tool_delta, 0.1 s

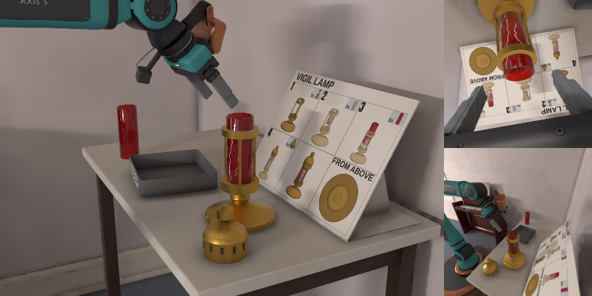R -10 211 1011, 54 78 32, -51 0 86, 88. Camera 482, 0 30 95, 100 1 0

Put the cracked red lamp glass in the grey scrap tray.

R500500503500500500500
